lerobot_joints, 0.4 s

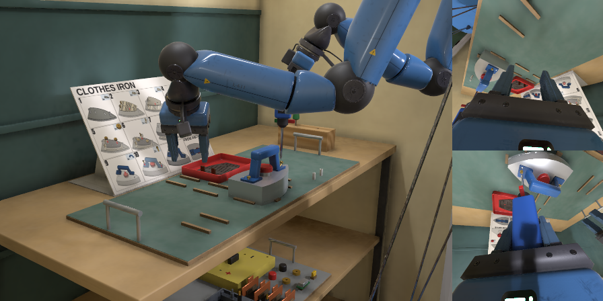R joints -43 6 117 -8 -93 13, 445 87 246, 45 24 -86, -47 88 0, 46. L joints 36 15 90 26 -106 -89, 488 391 153, 21 -37 -91, 87 49 0, 55. Torso joints 769. Base. Camera -165 1154 427, 57 -78 -26, -81 -59 1
{"right_j1.pos": -43.4, "right_j2.pos": 6.4, "right_j3.pos": 116.6, "right_j4.pos": -8.0, "right_j5.pos": -93.3, "right_j6.pos": 13.0, "right_grip.pos": 49, "left_j1.pos": 35.5, "left_j2.pos": 14.6, "left_j3.pos": 90.1, "left_j4.pos": 25.9, "left_j5.pos": -105.9, "left_j6.pos": -88.9, "left_grip.pos": 58, "t1.pos": 769.3, "forward.pos": 0.0, "left.pos": 0.0, "turn_left.pos": 0.0}

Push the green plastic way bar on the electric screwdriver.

{"right_j1.pos": -43.7, "right_j2.pos": 5.5, "right_j3.pos": 116.1, "right_j4.pos": -8.1, "right_j5.pos": -91.9, "right_j6.pos": 13.4, "right_grip.pos": 38, "left_j1.pos": 35.5, "left_j2.pos": 14.6, "left_j3.pos": 90.1, "left_j4.pos": 25.9, "left_j5.pos": -105.9, "left_j6.pos": -88.9, "left_grip.pos": 58, "t1.pos": 769.4, "forward.pos": 0.0, "left.pos": 0.0, "turn_left.pos": 0.0}
